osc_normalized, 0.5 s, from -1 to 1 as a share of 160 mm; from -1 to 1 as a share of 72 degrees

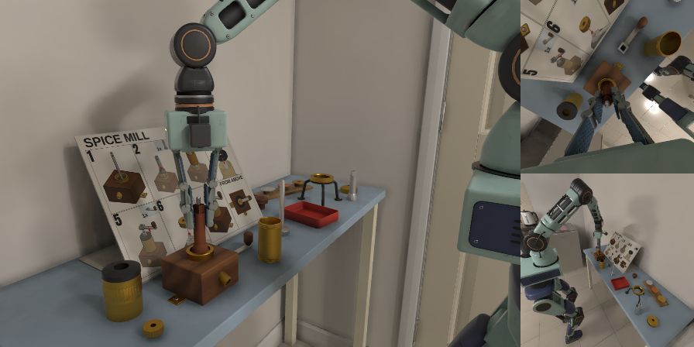R 497 196 138, 0 0 -100, -60 -80 0, 20. Base. Camera 72 635 357, 54 -81 -23, -83 -56 1

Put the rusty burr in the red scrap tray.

[0.003, 0.001, 0.107, 0.000, 0.000, 0.000, 0.84, 0.000, 0.000, 0.000]
